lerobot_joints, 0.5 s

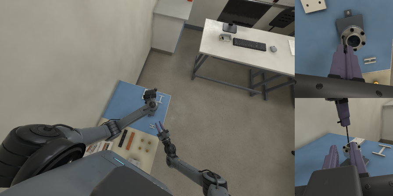R joints 21 25 -117 64 68 18 55, 309 -20 181, 61 79 0, 79 -61 0, 24. L joints 8 -3 -29 82 67 -92 130, 425 119 187, 0 0 -100, -22 -98 0, 4. Torso joints 728. Base. Camera 207 25 1013, 29 16 -94, 47 -88 0
{"right_j1.pos": 21.1, "right_j2.pos": 24.6, "right_j3.pos": -117.5, "right_j4.pos": 64.3, "right_j5.pos": 68.2, "right_j6.pos": 18.2, "right_j7.pos": 55.3, "right_grip.pos": 25, "left_j1.pos": 8.3, "left_j2.pos": -3.2, "left_j3.pos": -29.4, "left_j4.pos": 82.0, "left_j5.pos": 66.5, "left_j6.pos": -91.6, "left_j7.pos": 130.4, "left_grip.pos": 5, "t1.pos": 727.8, "forward.pos": 0.0, "left.pos": 0.0, "turn_left.pos": 0.0}

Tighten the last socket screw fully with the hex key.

{"right_j1.pos": 21.1, "right_j2.pos": 24.7, "right_j3.pos": -117.5, "right_j4.pos": 64.3, "right_j5.pos": 68.2, "right_j6.pos": 18.2, "right_j7.pos": 55.3, "right_grip.pos": 25, "left_j1.pos": 7.9, "left_j2.pos": -4.1, "left_j3.pos": -28.3, "left_j4.pos": 81.5, "left_j5.pos": 66.0, "left_j6.pos": -90.2, "left_j7.pos": 129.9, "left_grip.pos": 0, "t1.pos": 727.8, "forward.pos": 0.0, "left.pos": -0.2, "turn_left.pos": 0.0}
